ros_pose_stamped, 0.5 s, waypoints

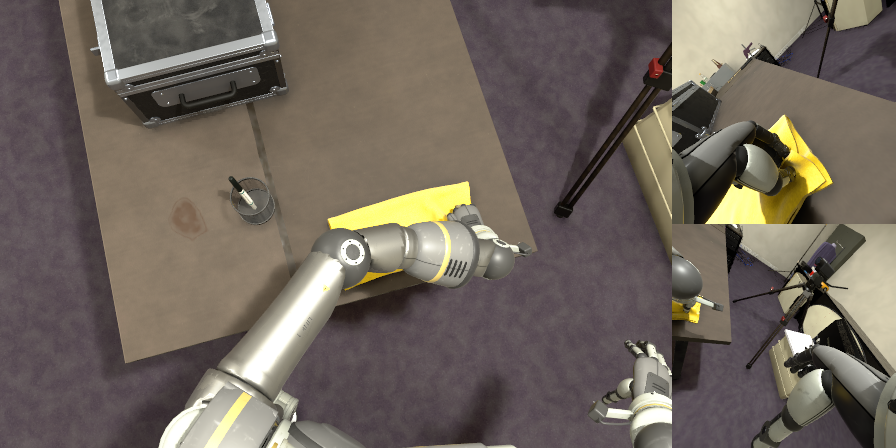R 632 -305 253, 0 0 -100, 100 0 0, 81, tips 13 -10 103, 18 89 104, 3 89 105, -11 90 102, -24 88 86. L 792 5 21, 1 1 -100, -73 -68 -1, 3, tips 14 -35 102, 19 -51 104, 5 -50 104, -8 -35 47, -18 -35 43. Camera 451 115 1181, 17 11 -98, 50 -87 -1
right_pose: {position: {x: 0.6319, y: -0.3051, z: 0.2533}, orientation: {x: 0.707, y: 0.707, z: 0.000, w: 0.000}}
right_gripper: {position: 0.0806}
right_thumb: {thumb_x: 0.0125, thumb_y: -0.0103, thumb_z: 0.1033}
right_index: {index_x: 0.0177, index_y: 0.0890, index_z: 0.1043}
right_middle: {middle_x: 0.0033, middle_y: 0.0895, middle_z: 0.1053}
right_ring: {ring_x: -0.0105, ring_y: 0.0899, ring_z: 0.1022}
right_little: {little_x: -0.0237, little_y: 0.0878, little_z: 0.0858}
left_pose: {position: {x: 0.7923, y: 0.0051, z: 0.0213}, orientation: {x: -0.916, y: 0.401, z: -0.003, w: 0.006}}
left_gripper: {position: 0.0026}
left_thumb: {thumb_x: 0.0136, thumb_y: -0.0350, thumb_z: 0.1021}
left_index: {index_x: 0.0191, index_y: -0.0506, index_z: 0.1044}
left_middle: {middle_x: 0.0047, middle_y: -0.0498, middle_z: 0.1042}
left_ring: {ring_x: -0.0080, ring_y: -0.0350, ring_z: 0.0472}
left_little: {little_x: -0.0183, little_y: -0.0351, little_z: 0.0428}

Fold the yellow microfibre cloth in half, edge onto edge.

right_pose: {position: {x: 0.6318, y: -0.3053, z: 0.2533}, orientation: {x: 0.707, y: 0.707, z: 0.000, w: 0.000}}
left_pose: {position: {x: 0.7987, y: 0.0163, z: 0.0407}, orientation: {x: -0.916, y: 0.401, z: -0.003, w: 0.006}}
left_gripper: {position: 0.0000}
left_thumb: {thumb_x: 0.0147, thumb_y: -0.0453, thumb_z: 0.0980}
left_index: {index_x: 0.0182, index_y: -0.0440, index_z: 0.1022}
left_middle: {middle_x: 0.0044, middle_y: -0.0449, middle_z: 0.1016}
left_ring: {ring_x: -0.0086, ring_y: -0.0356, ring_z: 0.0467}
left_little: {little_x: -0.0178, little_y: -0.0345, little_z: 0.0433}
